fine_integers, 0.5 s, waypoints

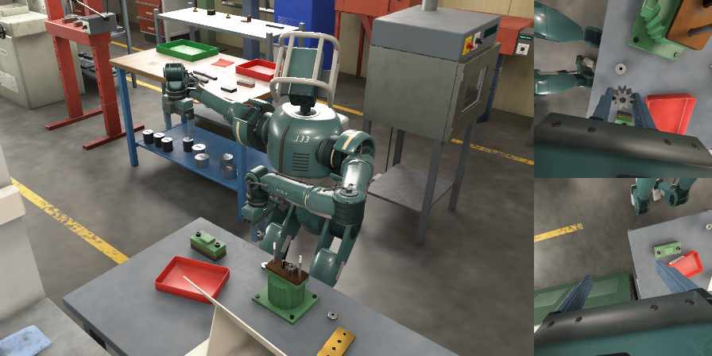R 308 -330 1165, 0 0 -100, 0 100 0, 110. L 350 72 936, 0 1 -100, 100 8 0, 33. Base. Camera 1287 913 1867, -66 -57 -50, -65 76 0
30806,-33028,116481,1,31413,-9,11000,35001,7152,93594,-21230,-23071,-106,3334,0,0,0

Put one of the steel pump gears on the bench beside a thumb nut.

30827,-33043,116472,1,31413,3,11000,33991,4171,82618,-22073,-22395,-49,0,5,-3,-1
